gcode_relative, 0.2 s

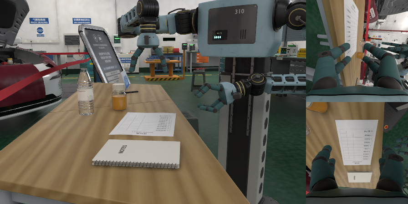R 360 -223 196, 0 0 -100, -52 86 0, 112, tips 19 -66 131, 19 66 131, -19 66 131, -19 -66 131. L 280 -40 79, 65 -72 -26, 17 -19 97, 30, tips 19 23 131, 19 -23 131, -19 -23 131, -19 23 131. Camera 1150 407 276, -77 -60 -20, -61 79 -1

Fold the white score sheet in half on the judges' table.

T1 G91 G1 X-0.6 Y-0.2 Z-33.6
T2 G91 G1 X0.0 Y0.0 Z0.0 A0.0 B0.0 C0.0 S30.6
